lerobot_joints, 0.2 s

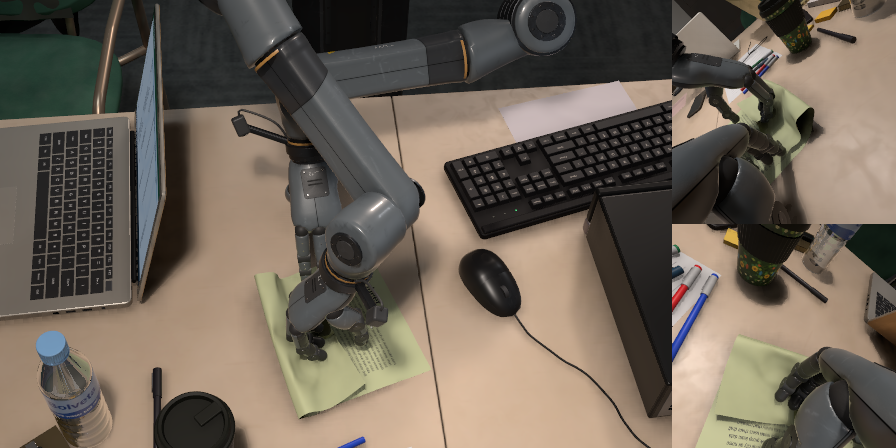R joints 86 8 -115 43 106 -69 139, 666 -40 26, 0 35 -94, 2 -94 -35, 40, tips 17 19 124, 26 74 125, 6 76 125, -15 76 121. L joints 40 14 -72 92 10 -89 90, 495 -79 21, -9 -1 -100, -98 -16 9, 96, tips 17 13 122, 29 -106 123, 6 -109 124, -18 -107 121. Torso joints 631. Camera 1333 -57 1202, -59 1 -81, 2 100 0
{"right_j1.pos": 85.9, "right_j2.pos": 8.3, "right_j3.pos": -115.5, "right_j4.pos": 42.7, "right_j5.pos": 106.0, "right_j6.pos": -69.4, "right_j7.pos": 138.6, "right_grip.pos": 41, "right_thumb_x.pos": 16.6, "right_thumb_y.pos": 18.6, "right_thumb_z.pos": 123.7, "right_index_x.pos": 25.9, "right_index_y.pos": 73.6, "right_index_z.pos": 125.3, "right_middle_x.pos": 5.6, "right_middle_y.pos": 76.0, "right_middle_z.pos": 125.1, "right_ring_x.pos": -15.2, "right_ring_y.pos": 75.7, "right_ring_z.pos": 121.2, "left_j1.pos": 40.0, "left_j2.pos": 14.2, "left_j3.pos": -72.0, "left_j4.pos": 92.0, "left_j5.pos": 9.7, "left_j6.pos": -88.6, "left_j7.pos": 89.6, "left_grip.pos": 100, "left_thumb_x.pos": 17.2, "left_thumb_y.pos": 13.0, "left_thumb_z.pos": 121.9, "left_index_x.pos": 29.1, "left_index_y.pos": -106.4, "left_index_z.pos": 123.3, "left_middle_x.pos": 5.6, "left_middle_y.pos": -109.2, "left_middle_z.pos": 124.1, "left_ring_x.pos": -18.0, "left_ring_y.pos": -106.9, "left_ring_z.pos": 121.2, "t1.pos": 631.4}

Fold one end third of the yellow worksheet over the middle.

{"right_j1.pos": 84.7, "right_j2.pos": 7.3, "right_j3.pos": -115.1, "right_j4.pos": 40.5, "right_j5.pos": 106.1, "right_j6.pos": -69.3, "right_j7.pos": 137.4, "right_grip.pos": 47, "right_thumb_x.pos": 16.7, "right_thumb_y.pos": 18.4, "right_thumb_z.pos": 123.7, "right_index_x.pos": 26.9, "right_index_y.pos": 82.1, "right_index_z.pos": 125.3, "right_middle_x.pos": 5.6, "right_middle_y.pos": 78.9, "right_middle_z.pos": 126.4, "right_ring_x.pos": -15.1, "right_ring_y.pos": 75.2, "right_ring_z.pos": 121.5, "left_j1.pos": 40.1, "left_j2.pos": 13.6, "left_j3.pos": -71.8, "left_j4.pos": 91.5, "left_j5.pos": 10.4, "left_j6.pos": -88.6, "left_j7.pos": 89.4, "left_grip.pos": 100, "left_thumb_x.pos": 16.8, "left_thumb_y.pos": 13.5, "left_thumb_z.pos": 121.3, "left_index_x.pos": 29.0, "left_index_y.pos": -106.5, "left_index_z.pos": 123.6, "left_middle_x.pos": 5.6, "left_middle_y.pos": -102.2, "left_middle_z.pos": 125.5, "left_ring_x.pos": -17.7, "left_ring_y.pos": -106.6, "left_ring_z.pos": 121.3, "t1.pos": 630.9}
